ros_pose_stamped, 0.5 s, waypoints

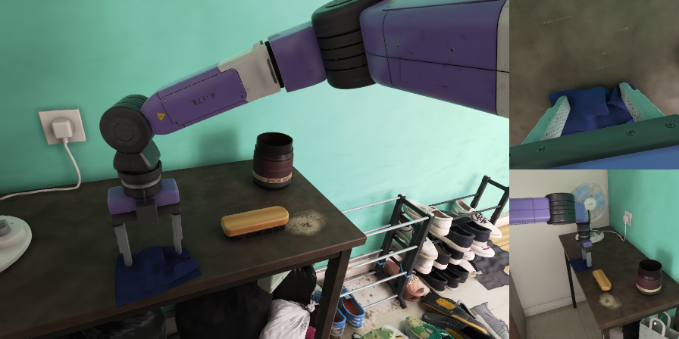R 832 -212 14, -1 0 -100, -70 -71 0, 80. Camera 496 119 443, 33 -81 -48, -92 -40 4
pose: {position: {x: 0.8321, y: -0.2124, z: 0.0145}, orientation: {x: 0.925, y: -0.381, z: -0.004, w: 0.000}}
gripper: {position: 0.0802}

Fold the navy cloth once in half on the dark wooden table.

pose: {position: {x: 0.8130, y: -0.1945, z: 0.0130}, orientation: {x: 0.924, y: -0.382, z: -0.003, w: -0.001}}
gripper: {position: 0.0902}
